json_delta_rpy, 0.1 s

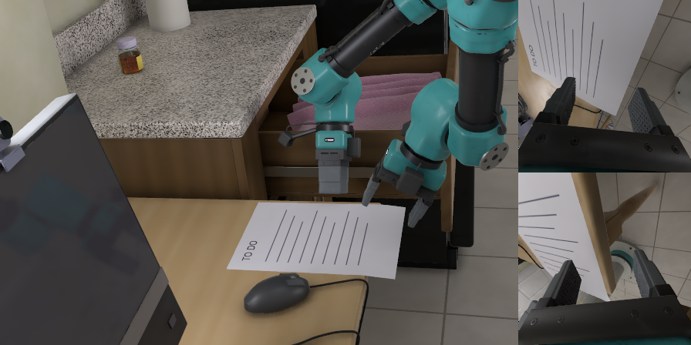R 727 -231 771, -9 49 -87, 15 -85 -50, 72. L 582 -118 818, 46 9 -88, -87 -15 -47, 72. Camera 273 873 1452, 43 -77 -47, -90 -42 -13

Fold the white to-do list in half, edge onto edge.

{"right": {"position": {"x": 0.0, "y": -0.1, "z": 0.0}}, "left": {"position": {"x": -6.3, "y": -2.0, "z": -4.2}, "rotation": {"roll": 0.5, "pitch": -3.7, "yaw": 0.0}}}
